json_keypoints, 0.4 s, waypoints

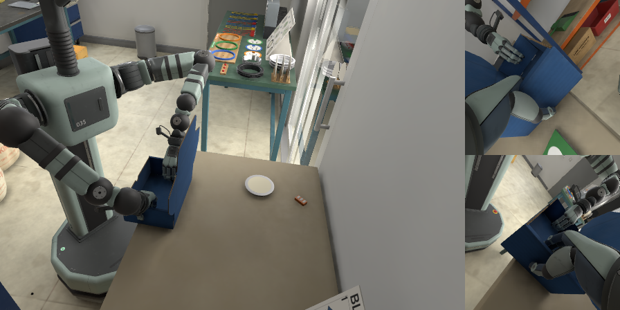R 480 -76 863, -2 5 -100, -50 87 5, 25, tips 13 23 104, 18 59 105, 4 61 105, -10 60 102. L 384 119 833, 1 -2 -100, -48 88 -2, 18, tips 13 -23 105, 17 -55 104, 3 -53 104, -10 -50 102. Base. Camera 1037 -448 1628, -44 65 -62, 78 61 9
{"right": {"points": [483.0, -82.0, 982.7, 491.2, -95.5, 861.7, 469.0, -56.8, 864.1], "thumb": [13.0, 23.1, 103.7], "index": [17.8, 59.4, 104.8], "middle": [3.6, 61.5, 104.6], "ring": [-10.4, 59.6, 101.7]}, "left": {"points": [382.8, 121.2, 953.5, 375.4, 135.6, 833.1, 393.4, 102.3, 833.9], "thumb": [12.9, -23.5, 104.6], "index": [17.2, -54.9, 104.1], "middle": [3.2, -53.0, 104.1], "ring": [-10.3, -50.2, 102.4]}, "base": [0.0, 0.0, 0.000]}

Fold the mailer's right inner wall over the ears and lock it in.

{"right": {"points": [489.2, -79.2, 973.1, 493.9, -87.6, 852.9, 481.9, -66.6, 853.4], "thumb": [14.2, 39.7, 98.8], "index": [17.2, 47.5, 102.0], "middle": [3.6, 55.9, 103.4], "ring": [-10.4, 57.1, 101.7]}, "left": {"points": [382.2, 121.7, 944.3, 376.8, 132.0, 824.3, 387.9, 111.6, 824.3], "thumb": [13.3, -30.9, 102.9], "index": [17.1, -52.2, 104.1], "middle": [3.2, -53.2, 104.3], "ring": [-10.3, -50.4, 102.5]}, "base": [0.1, 0.1, 0.000]}
